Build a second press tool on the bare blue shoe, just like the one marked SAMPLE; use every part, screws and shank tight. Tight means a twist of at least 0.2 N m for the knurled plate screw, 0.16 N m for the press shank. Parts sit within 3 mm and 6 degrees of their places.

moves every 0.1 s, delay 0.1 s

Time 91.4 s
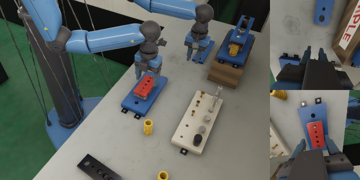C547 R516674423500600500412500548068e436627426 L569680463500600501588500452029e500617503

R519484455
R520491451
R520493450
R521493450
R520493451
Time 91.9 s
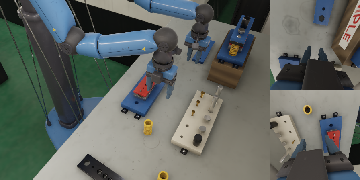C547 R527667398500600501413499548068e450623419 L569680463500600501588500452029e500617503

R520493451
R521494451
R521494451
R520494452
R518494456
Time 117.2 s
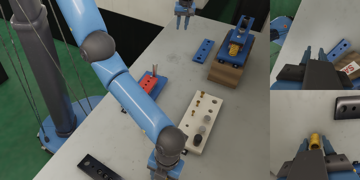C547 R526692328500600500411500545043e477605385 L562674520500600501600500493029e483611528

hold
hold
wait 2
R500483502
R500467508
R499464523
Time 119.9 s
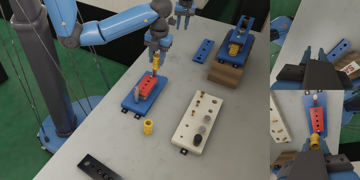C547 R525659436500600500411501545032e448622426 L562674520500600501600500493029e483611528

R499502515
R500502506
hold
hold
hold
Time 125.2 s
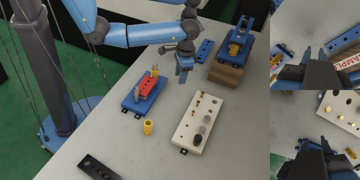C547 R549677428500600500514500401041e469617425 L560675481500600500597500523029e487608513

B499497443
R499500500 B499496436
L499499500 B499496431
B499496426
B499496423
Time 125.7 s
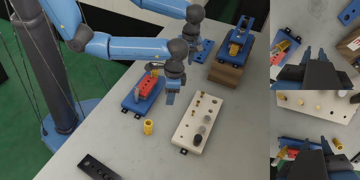C547 R534677398500600500491500400041e456617414 L557675448500600500600500501029e492608495

B499495422
B499495423
B499495426
B499496430
B499496436
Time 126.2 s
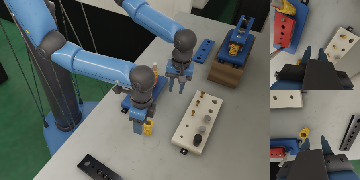C547 R505677366500600500463500407041e435617404 L541675408500600500596500472029e493608471

B499497443
B500497452
B500498462
B500498473
B500499483
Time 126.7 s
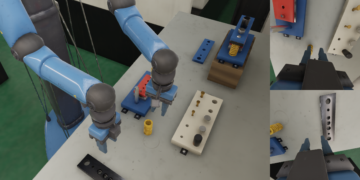C547 R480677350500600500445500416041e419617401 L524675383500600500589500454029e490608455

hold
hold
hold
hold
hold
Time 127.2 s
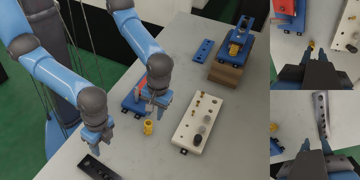C547 R477677348500600500443500418041e417617401 L521675380500600500587500451029e489608453

hold
hold
hold
hold
hold
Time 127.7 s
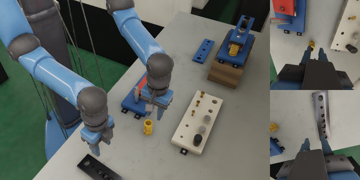C547 R477677348500600500443500418041e417617401 L521675380500600500587500451029e489608453

hold
R502510487500500500537 L492504496500500500521
R504521473500499500500 L485508493
R505524468 L487508493
R505523470 L492505495
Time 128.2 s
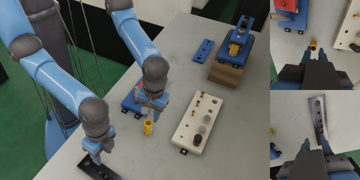C547 R478683341500600500443500418041e420615397 L517677378500600500587500451029e488608452

R504517478 L496502498
R503509487
R501503495
hold
hold
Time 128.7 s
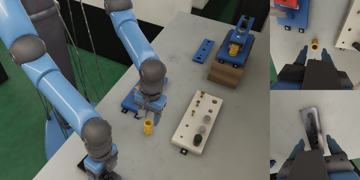C547 R480690332500600500443500418078e426610388 L516678377500600500587500451050e488608451

R500500500500499500500
hold
hold
hold
hold
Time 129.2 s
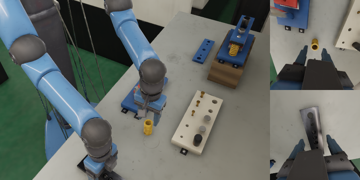C547 R480690332500600500444500417078e426610388 L516678377500600500587500451050e488608451

hold
hold
L500510500
L500521500
L499526500
L500524500
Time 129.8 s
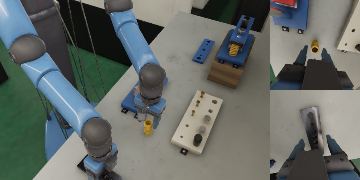C547 R480690333500600500444500417078e426610388 L516684378500600500587500451050e488607450

L500518500
L500512501
L500505500
hold
hold
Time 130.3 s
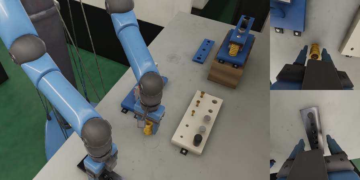C547 R480690333500600500444500417078e426610388 L516692377500600500587500451050e489605447

L499500501500500500472
hold
L500500500
hold
hold
hold
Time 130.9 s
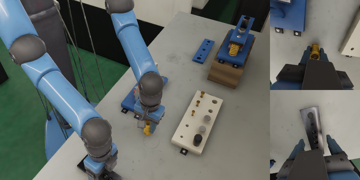C547 R480690333500600500444500417078e426610388 L516692378500600500587500451031e489605447

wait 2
L500483501
L499465502
L496455509
L493453518
L490457529
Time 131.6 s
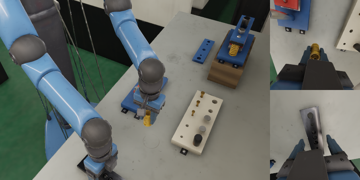C547 R480690332500600500444500417078e426610388 L515677380500600499587500451031e487609453

L488463537501500500500
L486471543
L485478545
L486484541
L488488534
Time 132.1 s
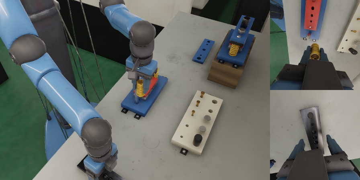C547 R480690333500600500444500417078e426610388 L509661399500600499587499451031e480618472

L493497522
L497504511
L499505503
hold
hold
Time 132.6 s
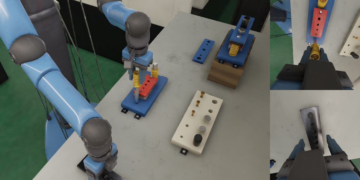C547 R480690333500600500444500417078e426610388 L505659409500600500587500451031e477620481

hold
hold
hold
L500499501
hold
hold
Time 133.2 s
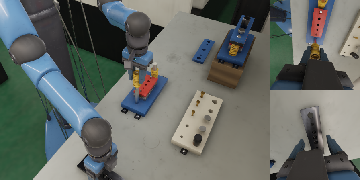C547 R480690333500600500444500417078e426610388 L505659409500600500587500451031e476620481

hold
L499505500
L499510500
L499510500
L500509500
L500513500
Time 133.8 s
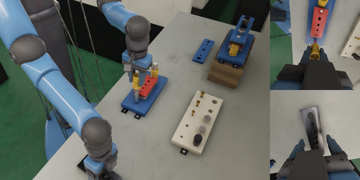C547 R480690333500600500444500417078e426610388 L505663409500600500587500451031e476621482

L500518500
L500524501
L500528500
L500531500
L500530500
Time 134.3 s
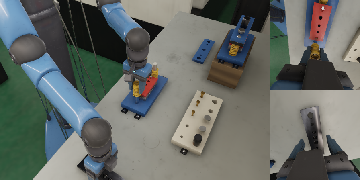C547 R480690333500600500444500417078e426610388 L505674409500600500587500451031e476621483

L500524501
L500516501
L499508500
hold
hold
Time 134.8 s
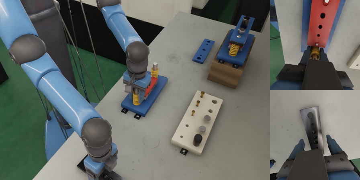C547 R480690332500600500444500417078e426610388 L505686409500600500587500451031e476621483

hold
R499509500
R499518501500501500500
R500517501
R500511500
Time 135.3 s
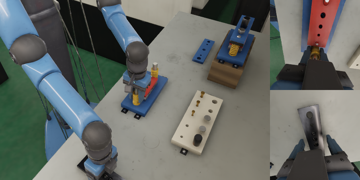C547 R479695333500600500443500418078e427610387 L505686409500600500587500451031e476621483

hold
R500501500
R500500500
R500500500500500500468 L500501500500500500515
L500501500500500500510
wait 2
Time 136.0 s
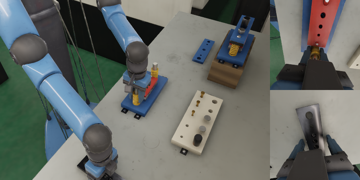C547 R479697333500600500443500418078e428609386 L505686409500600500587500451031e476621483

L500500500
hold
hold
hold
R499483503500501500500 L500484500
R496466508500503500500 L501467501
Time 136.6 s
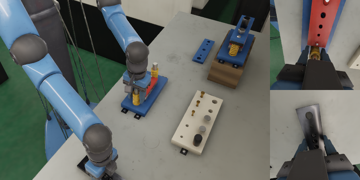C547 R479697333500600500443500418056e428609386 L505686409500600500587500451041e476621483

R491460520499509499500 L503457505
R484462536499514499500 L506456511
R481471547500517500500 L516465523
R483481550500519500500 L526479534
R486488551500519500500 L532492539
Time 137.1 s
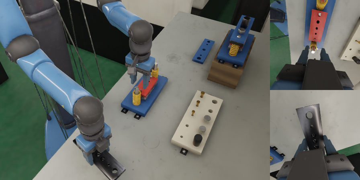C547 R473681347500600500428500430056e415618402 L509666413500600500587500451041e476621485

R490488551500519500500 L534499540
R494487552500519500500 L535502540
R497488552500519500500 L534502540
R502488552500519499500 L534502540
R506487553500519499500 L534502541
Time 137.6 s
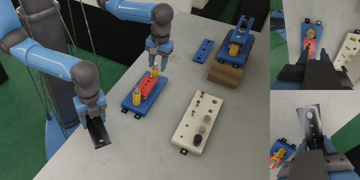C547 R468676375499600500408499461056e400622417 L527664435500600500587500451041e474622493

R512487552500519499500 L534502541
R518488551500519500500 L534502541
R522488549501519500500 L535502540
R527487547501519499500 L535502540
R531486544500519499500 L535503540
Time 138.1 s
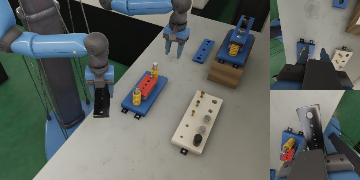C547 R474671403499600500400499498056e397622420 L546665456500600500587500451041e477622494

R533487542500519499500 L534505540
R537487541500519499500 L532511538
R538487538501518499500 L529518535
R536487532501516499500 L522524526
R530488525500513500500 L513526515
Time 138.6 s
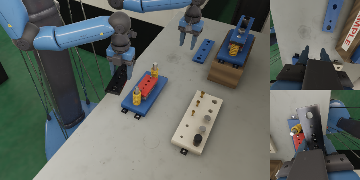C547 R492667425500600500406500534056e413620421 L563670477500600500587500451041e486621494

R522490517500509500500 L505521506
R513492510500506499500 L500513502
R506494505 L499505500
L498501500
R500495500
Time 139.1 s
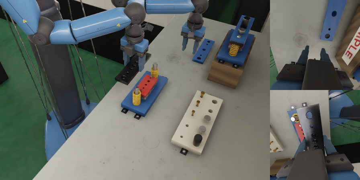C547 R502665433500600500412500548056e424617424 L567680481500600500587500451041e488620494

hold
hold
hold
hold
hold
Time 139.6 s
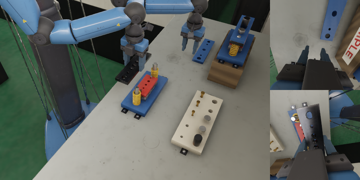C547 R503664433500600500412500548056e424617424 L567680481500600500587500451041e488620494

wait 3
R499496501 L499498500
hold
R499496500
L499500501
R501496499
R508497496
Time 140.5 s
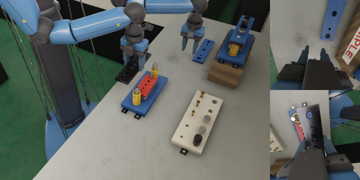C547 R502664433500600500412500548056e424617424 L567680481500600500587500451041e488620494

R516498491 L500499500
R523498488500501500500
R524498488
R519498490
R511498494
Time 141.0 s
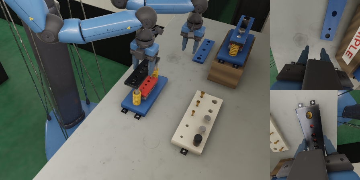C547 R513665428500600500413500549056e432614423 L567680481500600500587500451041e488620494

R504499498
R500501500
R499503500
R499505500
R500508500
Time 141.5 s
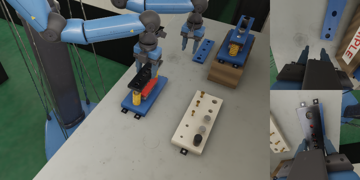C547 R515668427500600500413500549056e435613422 L567680481500600500587500451041e488620494

R500511500
R500512500
R499510501
R499504501
hold
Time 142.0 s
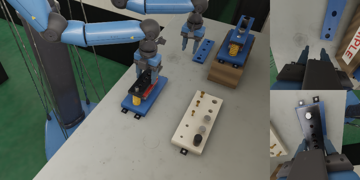C547 R515676427500600500413500549056e435613422 L567680481500600500587500451041e488620494

R499497500
hold
R499500500500500500514
R499500500500500500512
hold
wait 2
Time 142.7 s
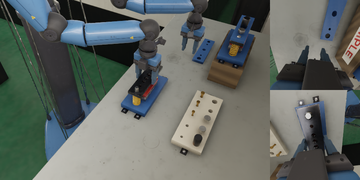C547 R515676427500600500413500549067e435613422 L567680481500600500587500451041e488620494

hold
R499497500 L500500498500500500493
R499483500 L501500484
R496469499 L503499469
R481469495 L504499458
